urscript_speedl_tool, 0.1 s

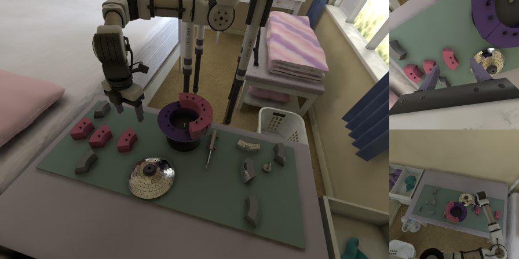R -187 444 431, 0 100 1, 90 0 -43, 72. Base. Camera 604, 5 76 64, 100 -7 0

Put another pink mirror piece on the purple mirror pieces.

speedl(in_tool([-0.076, -0.076, 0.161, -0.01, -0.01, -0.42]), a=5)
rq_move(88)
set_base([0.000, 0.000, 0.00])
